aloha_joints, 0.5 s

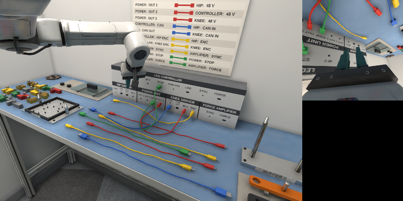R joints -72 72 95 107 -36 -84 -85, 829 205 135, 43 40 -81, -71 70 -4, 23. Torso joints 529. Base. Camera 218 -197 407, 81 39 -44, 46 -89 4
[-1.250, 1.264, 1.666, 1.866, -0.627, -1.458, -1.475, 0.24, 0.529, 0.000, 0.000, 0.000]

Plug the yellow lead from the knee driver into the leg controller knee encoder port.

[-1.219, 1.193, 1.618, 1.678, -0.560, -1.562, -1.658, 0.24, 0.529, 0.000, 0.000, 0.000]
